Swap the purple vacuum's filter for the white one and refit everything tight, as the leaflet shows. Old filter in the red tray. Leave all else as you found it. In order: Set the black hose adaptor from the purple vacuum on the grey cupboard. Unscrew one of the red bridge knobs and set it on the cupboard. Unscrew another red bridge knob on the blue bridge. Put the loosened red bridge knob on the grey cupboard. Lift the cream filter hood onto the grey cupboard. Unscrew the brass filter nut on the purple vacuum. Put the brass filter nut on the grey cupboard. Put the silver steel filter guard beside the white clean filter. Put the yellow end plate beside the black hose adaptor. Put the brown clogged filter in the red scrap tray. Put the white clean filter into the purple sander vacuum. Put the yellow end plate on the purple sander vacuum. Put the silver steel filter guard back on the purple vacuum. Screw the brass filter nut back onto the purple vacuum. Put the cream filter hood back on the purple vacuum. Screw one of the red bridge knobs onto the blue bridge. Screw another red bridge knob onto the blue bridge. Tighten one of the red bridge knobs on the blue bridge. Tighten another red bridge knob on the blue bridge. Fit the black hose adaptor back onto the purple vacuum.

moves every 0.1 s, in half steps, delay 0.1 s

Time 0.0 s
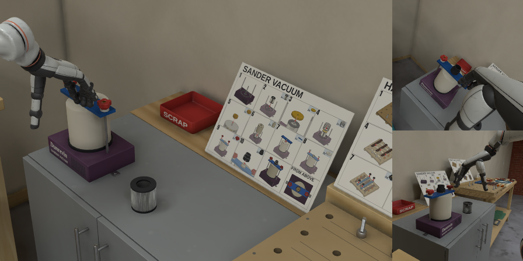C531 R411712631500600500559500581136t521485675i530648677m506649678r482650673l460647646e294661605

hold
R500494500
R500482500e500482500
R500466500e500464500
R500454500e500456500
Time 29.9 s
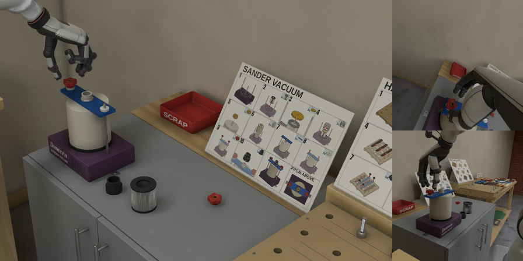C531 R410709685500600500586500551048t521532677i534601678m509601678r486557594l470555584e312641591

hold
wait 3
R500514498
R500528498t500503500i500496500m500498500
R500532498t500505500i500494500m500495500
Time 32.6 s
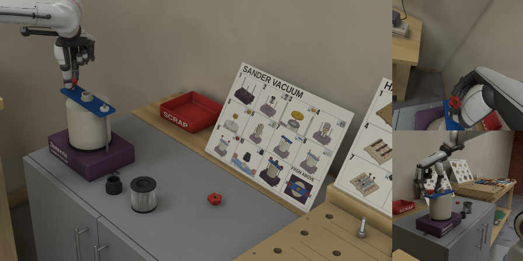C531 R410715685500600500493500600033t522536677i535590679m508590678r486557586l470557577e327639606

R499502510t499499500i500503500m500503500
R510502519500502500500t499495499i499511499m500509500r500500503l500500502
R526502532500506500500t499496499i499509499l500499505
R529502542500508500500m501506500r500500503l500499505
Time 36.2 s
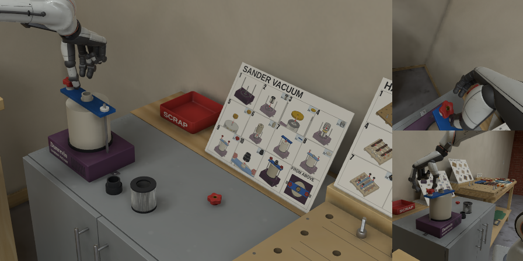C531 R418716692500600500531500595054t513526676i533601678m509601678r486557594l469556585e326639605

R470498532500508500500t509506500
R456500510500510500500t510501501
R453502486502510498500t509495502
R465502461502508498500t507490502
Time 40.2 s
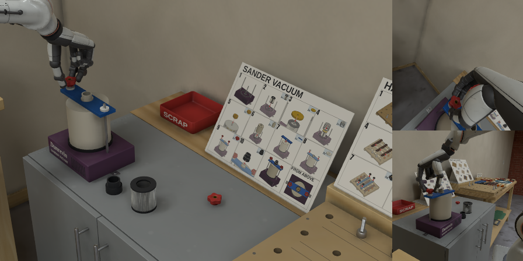C531 R410714685500600500551500586033t522536676i534590677m509591677r486558582l469559574e313640597

Rr499502498l500500498
Rt501508498i499496499m500494498
Rt501509498i499495499r499502499
R498496498
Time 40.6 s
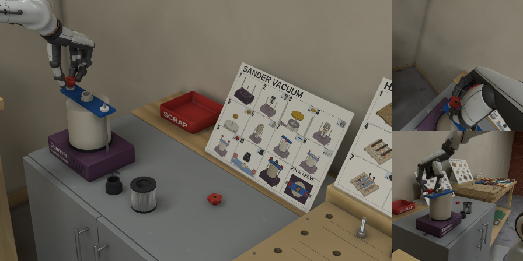C531 R410714685500600500551500586033t522537676i534590678m509591678r486560580l469559572e313640597

R500484498t501506499i499496499m499495499
R503468496t501505499
R518460484500504500500t500503499i500497499m500496499
R540462469500510500500t500502500i500498500m500497499r500500501l501500501
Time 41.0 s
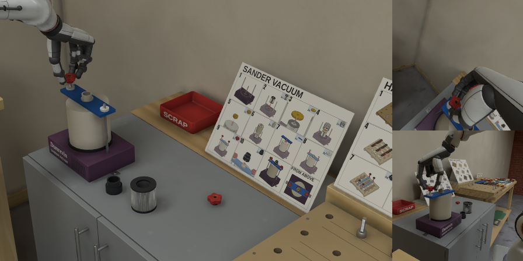C531 R411710685500600500551500586033t522536676i533590678m508590678r485561580l469559572e313640596

R565472452500514500500i500499500m500498500r500499502l501499502
R581484440500516500500r500499503l501499503
R588494433500518500500l501499503
R590502431498518500500t500506499i500497500m500496499
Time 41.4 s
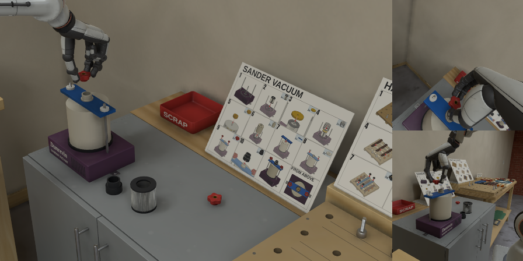C531 R425705674500600501560500580034t522535677i534590678m509590678r486560582l469558574e316639600

R590510433498518498500t500507499
R590516433498518498500i500496499m500495498l501500500
R588520433498518498500r500500499
R585524435498518498500i499497499
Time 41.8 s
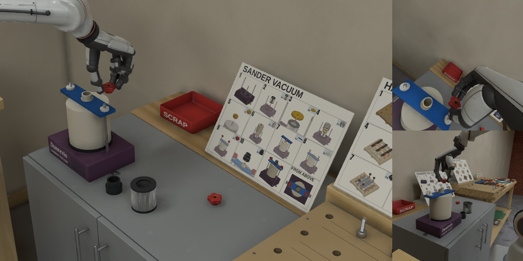C531 R445707660499600500570500571033t522535677i534589678m509590678r486560583l469558575e325639605

R585530437498518498500m500496499l500501499
R585534437498518498500
R583540438498518498500
R581546438498518498500
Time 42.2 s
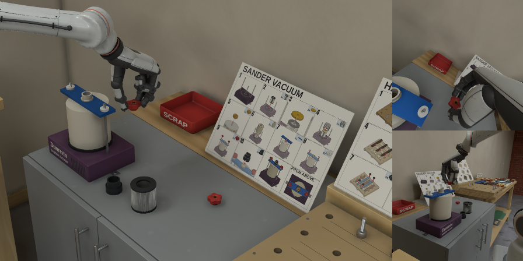C531 R464714646499600500579501561033t522535677i534589678m509590678r486560582l469558574e338640607

R576552441500516498500
R574558443501516496500
R570566447499516496500
R565572452499516496500
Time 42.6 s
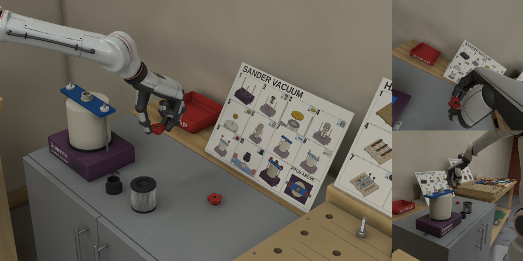C531 R481726633499600501586501551033t522535677i534589678m509590678r486560582l469559574e353643606

R560582458498516498500
R551588462498514498500
R540596469499514496500
R529596476499512496500
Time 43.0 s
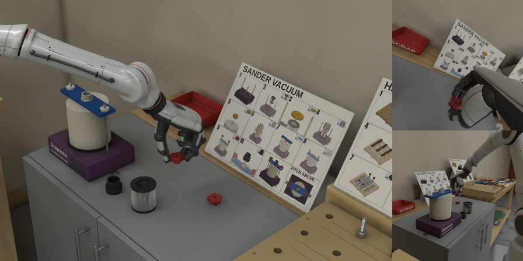C531 R494744624498600500591501542033t522535677i534589678m509590678r486560582l469559574e367649605

R518590486499510496500
R511578493498508498500
R502556498
R498540502500502498500
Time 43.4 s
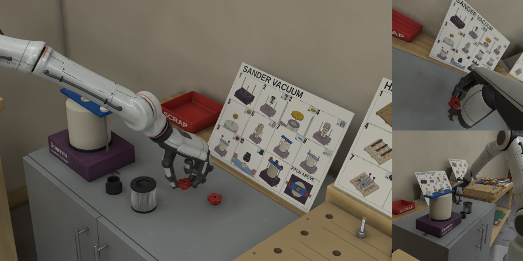C531 R498762621499600500594501535033t522535677i534589678m509590678r486560582l469559574e375654604

R498524502
R498516502500502498500t499504499i500498500m500497499r500500501l501499501
R498510502r500500502l501499502
R498506502t499505499r500499502
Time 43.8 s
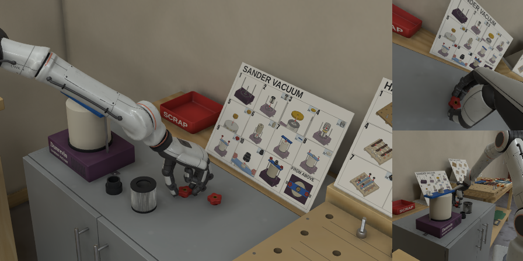C531 R499768621500600500594500534033t522535677i534589678m509589678r486560583l469558575e378656604

Rt500506499
Rm500497499
Rt500507499r500500499
Rl501500499
Rt500505499
R496506501t500502500i500499500m500499500l500501500
Rt500499500i500501500m500501500r500500501l500500501
R496504501t500499500
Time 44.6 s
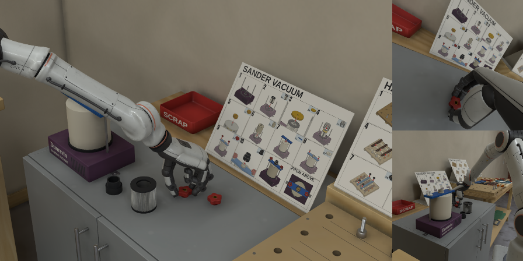C531 R499768621500600500594500534034t521534677i534588678m509589678r486559584l469558576e378656604

R498500502t500498500i500502500m500502500
R498494500t500498500i500503500m500503500
R498490500t500495500i500507500m500506500r500500501l500500501
R498478500i500511500m500510500r500498504l500500502
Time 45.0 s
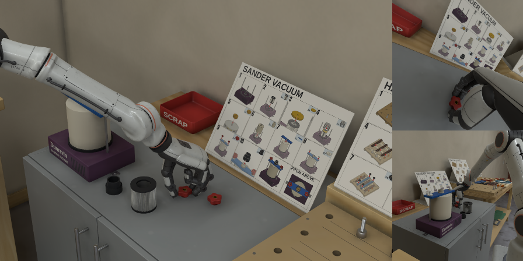C531 R498768621500600500594500534039t521532677i534591678m509592678r486559585l469557577e378656604

R498464502t500498500r500498506
R496440503500498500500t500502500r500499506l500500502
R489422507500494500500i500502500m500502500r500500503l500500502
R472414516500490500500t500496500i500507500m500507500r500500503l500500502
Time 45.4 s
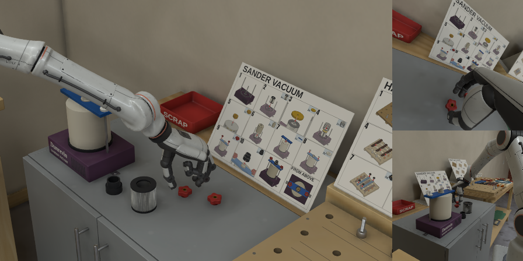C531 R498756622500600500593500536050t521530677i534601678m509602678r486557591l469557580e373653604

R452416530500486502500t500489500i500512500m500512500l501500502
R438420540500482502500t500484500i500516500m500515500l501500502
R431428545500480500500t500483500i500517500m500516500l501500502
R425434549500478502500t500483500i500517500m500517500l500499502
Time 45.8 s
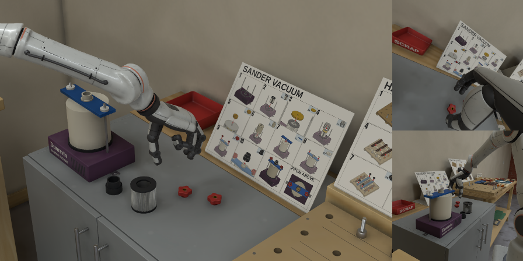C531 R486740629501600500588499547083t521514677i534619678m509619678r486557593l469557582e360646606

R420438552502478502500t500483500i500516500m500517500
R420442552502478502500t500483500i500516500m500517500l500499501
R418444554500478502500t500483499i500516499m500517499l501499501
R418450554499478504500t501488499
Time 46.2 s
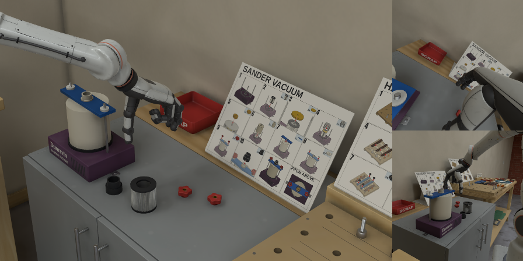C531 R469727640501600500580499560129t521491677i534642678m509641678r486557593l469556584e344641606

R418452554501478504500i500505499
R416452555501478504500m500502500
R416454555502478502500
R416458555502478502500
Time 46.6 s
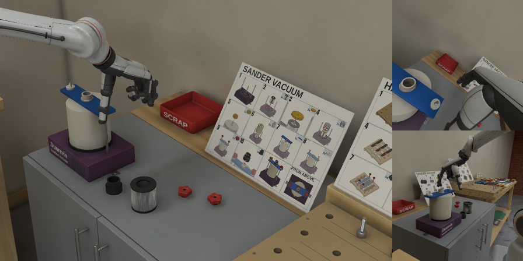C531 R453718650501600500570500571136t522486676i534647677m509647678r486557594l470555584e334639606

R416460555502478502500
R416466555501478504500
R418470554499480504500
R431482545499482504500
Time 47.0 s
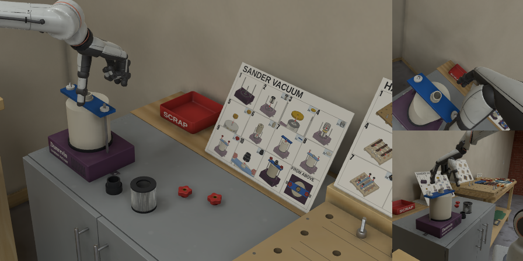C531 R435710662501600500558500581136t522485676i534647677m509648678r486557594l470555584e322639604

R447492535502486502500
R469504522502492502500
R487512508502496502500
R498512502
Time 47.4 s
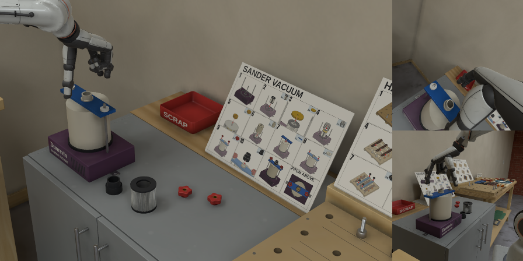C531 R425709668501600499551500586136t522485676i534647677m509648678r486557594l470555584e316639601

hold
hold
hold
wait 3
R498512498
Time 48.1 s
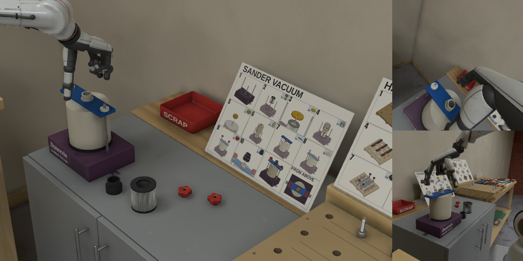C531 R425710669500600500551500586136t522485676i534647677m509648678r486557594l470555584e317639602

R498526498
R498540498
R500550498
R498550500
